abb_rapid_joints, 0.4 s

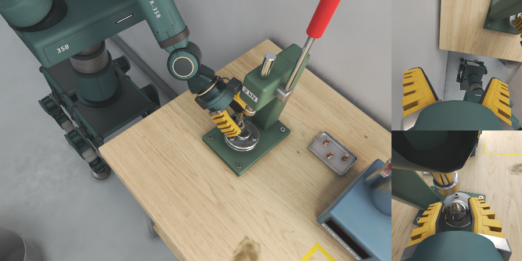R joints -43 63 -35 92 -23 -16 33, 705 70 97, 74 27 -61, 35 -94 0, 40. L joints 7 17 1 87 -21 75 -1, 533 329 316, 0 0 -100, 0 -100 0, 87. Torso joints 156. Camera 918 -307 730, -35 38 -86, 66 75 6
T_ROB_R: MoveAbsJ [-42.9,63.2,-35.0,92.4,-23.2,-15.8,33.4], vmax, fine, tool0;
T_ROB_R: g_MoveTo 40.5;
T_ROB_L: MoveAbsJ [7.2,16.6,1.3,86.9,-21.0,75.2,-0.8], vmax, fine, tool0;
T_ROB_L: g_MoveTo 87.0;
Set_torso [155.6];

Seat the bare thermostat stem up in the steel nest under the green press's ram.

T_ROB_R: MoveAbsJ [-41.2,64.5,-33.5,88.8,-23.9,-14.0,33.5], vmax, fine, tool0;
T_ROB_R: g_MoveTo 34.8;
T_ROB_L: MoveAbsJ [7.2,16.6,1.3,87.0,-21.0,75.2,-0.8], vmax, fine, tool0;
